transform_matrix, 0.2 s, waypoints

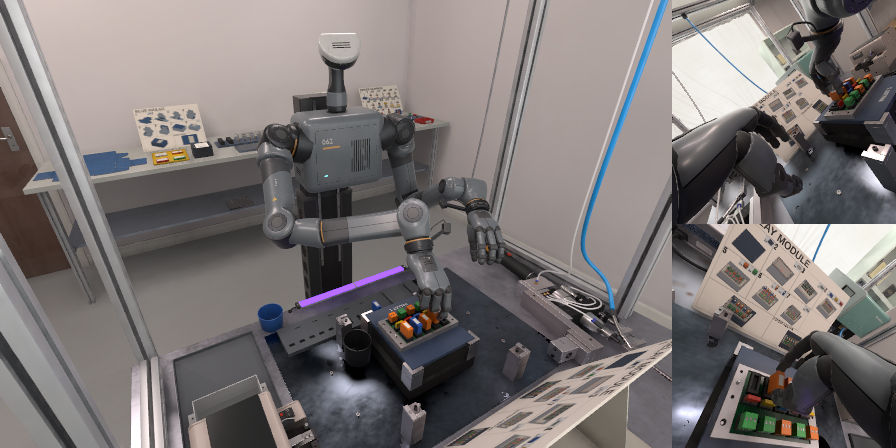R 650 -22 144, 5 -2 -100, 98 -18 5, 11, tips 16 28 123, 25 66 125, 6 45 63, -14 42 56. L 549 204 163, 42 -20 -88, -81 35 -47, 55, tips 17 -11 124, 27 -82 125, 6 -83 125, -16 -84 121. Base. Camera 1126 -445 692, -82 33 -47, 38 92 -3
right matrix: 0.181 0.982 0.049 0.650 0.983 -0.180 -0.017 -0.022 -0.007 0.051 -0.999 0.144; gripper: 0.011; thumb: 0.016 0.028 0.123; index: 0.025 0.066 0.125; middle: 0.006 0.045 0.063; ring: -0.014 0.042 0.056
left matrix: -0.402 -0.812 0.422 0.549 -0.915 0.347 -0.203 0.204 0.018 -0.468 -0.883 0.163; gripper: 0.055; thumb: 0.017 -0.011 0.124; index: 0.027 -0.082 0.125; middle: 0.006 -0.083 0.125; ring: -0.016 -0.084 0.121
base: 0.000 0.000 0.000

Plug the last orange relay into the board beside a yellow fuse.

right matrix: 0.182 0.982 0.050 0.650 0.983 -0.182 -0.019 -0.022 -0.010 0.053 -0.999 0.140; gripper: 0.000; thumb: 0.021 0.048 0.117; index: 0.023 0.047 0.118; ring: -0.013 0.042 0.057
left matrix: -0.410 -0.813 0.414 0.549 -0.912 0.358 -0.200 0.204 0.014 -0.459 -0.888 0.162; index: 0.027 -0.083 0.125
